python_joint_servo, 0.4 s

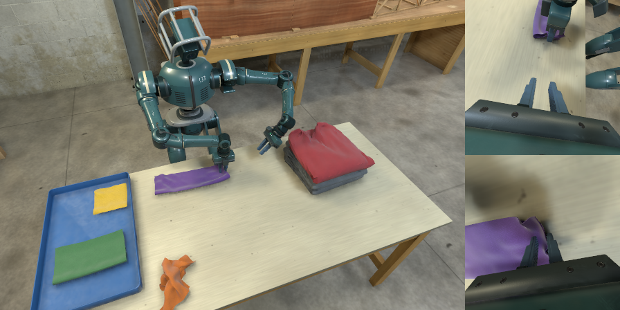R joints 71 -2 -94 78 -108 87 -99, 406 78 814, 0 -6 -100, 0 100 -6, 18. L joints 74 76 -89 100 -56 64 -80, 413 290 907, 0 -64 -77, -100 0 0, 26. Torso joints 388. Base. Camera 1403 -184 1938, -68 22 -70, 30 95 0
right.servo_j([1.244, -0.029, -1.634, 1.362, -1.889, 1.515, -1.723])
right.gripper.move(0.018)
left.servo_j([1.293, 1.331, -1.550, 1.742, -0.971, 1.120, -1.396])
left.gripper.move(0.026)
torso.move(0.388)
base.move(0.000, 0.000, 0.000)

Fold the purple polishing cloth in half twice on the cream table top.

right.servo_j([1.241, -0.030, -1.626, 1.361, -1.889, 1.498, -1.725])
right.gripper.move(0.043)
